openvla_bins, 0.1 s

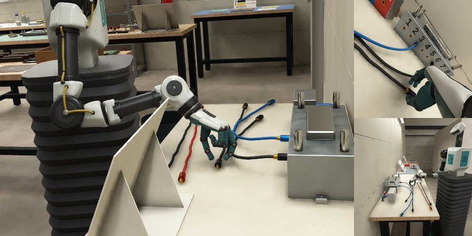R 117 104 1307, 11 99 11, 97 -8 -23, 27, tips 15 26 124, 24 68 125, 6 68 125, -10 40 66, -22 39 59. Base. Camera 521, -9 -95 -29

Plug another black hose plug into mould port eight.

128 130 129 128 128 128 72 128 128 128 128 128 128 128 128 128 128 128 128 128 128 128 128 128 128
